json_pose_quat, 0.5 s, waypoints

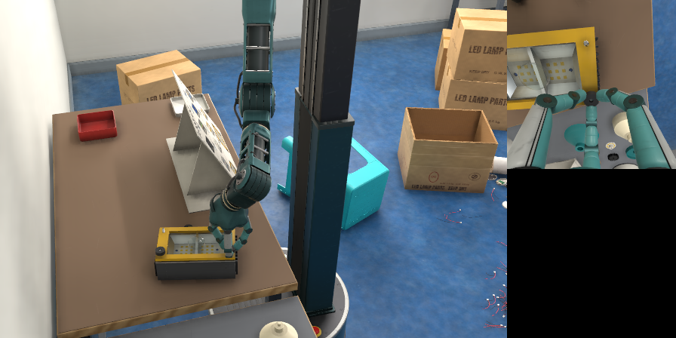R 248 379 97, -1 0 -100, -69 73 0, 18, tips 0 -18 152, 15 9 151, -14 8 151. Base. Camera 448 1442 1117, -19 -79 -58, -97 24 0
{"arm": {"position": [0.248, 0.379, 0.097], "rotation": [0.003, 0.370, -0.929, 0.001], "gripper": 0.018, "thumb": [0.000, -0.018, 0.152], "index": [0.015, 0.009, 0.151], "middle": [-0.014, 0.008, 0.151]}, "base": [0.000, 0.000, 0.000]}

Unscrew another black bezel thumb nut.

{"arm": {"position": [0.248, 0.378, 0.097], "rotation": [0.001, 0.811, -0.585, -0.001], "gripper": 0.004, "thumb": [0.000, 0.000, 0.142], "index": [-0.008, -0.003, 0.137], "middle": [0.008, -0.003, 0.137]}}
